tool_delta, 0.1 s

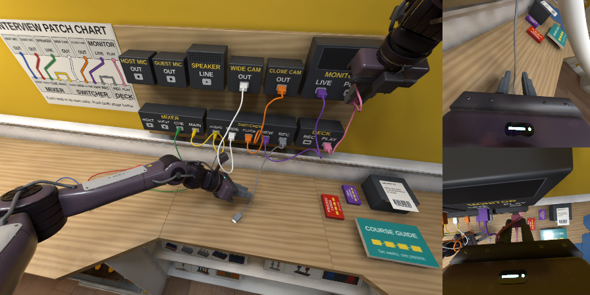R 320 234 408, 7 91 41, 99 0 -17, 19. L 87 580 371, 82 56 7, 32 -35 -88, 24. Base. Head -2 44. Camera 657, 0 70 72, 100 0 0

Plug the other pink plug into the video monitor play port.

R504501500500500500481 L500500500
